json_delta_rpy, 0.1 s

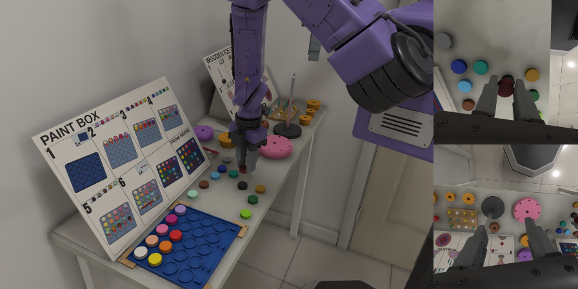R 384 -127 1089, 0 0 -100, -50 87 0, 60. L 377 190 845, 1 -1 -100, -100 7 -1, 27. Base. Camera -70 778 1335, 60 -63 -50, -73 -69 0

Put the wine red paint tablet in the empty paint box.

{"left": {"position": {"x": 0.2, "y": 20.6, "z": 0.2}, "rotation": {"roll": 0.1, "pitch": 0.1, "yaw": -3.0}, "grip": 0.23}}
